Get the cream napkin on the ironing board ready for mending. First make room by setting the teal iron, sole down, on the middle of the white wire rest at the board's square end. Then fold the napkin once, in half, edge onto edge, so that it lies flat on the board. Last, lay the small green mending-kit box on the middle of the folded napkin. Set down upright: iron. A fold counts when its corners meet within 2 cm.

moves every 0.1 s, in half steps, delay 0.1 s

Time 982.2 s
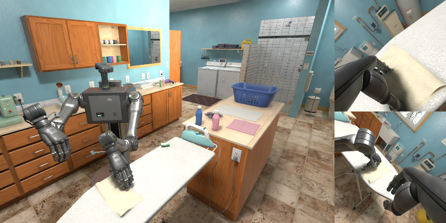C521 R366630433498600495591500459027t518533648i525578649m505578649r485578645l467581630e313627503 L430678442506600505437500577108t518506649i525380650m505381650r485380645l467381625e428672529

L500454503i500498499
L500442503t500501500
L500440503m500501500
L500448503
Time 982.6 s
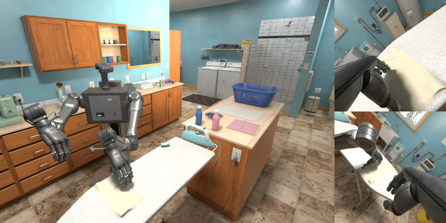C521 R366629433498600495591500459027t518533648i525578649m505578649r485578645l467581630e313627503 L431671442506600504436500577114t518511647i525378649m505377649r485378645l468383625e429669527

L499458501
L499474501
L499484501
hold
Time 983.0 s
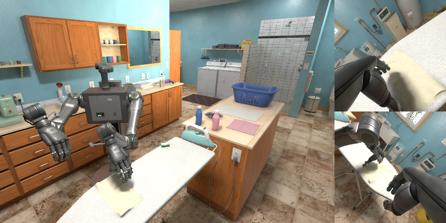C521 R366629433498600495591500459027t518533648i525578649m505578649r485578645l467581630e313627503 L430665442506600505437500577114t518511648i525378649m505378649r485378645l468383625e429665525

hold
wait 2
R499492504e501490499 L500492503e501490499
R499480504e501478499 L500482503e501480499
R500466503e501464499 L500466503e501464499
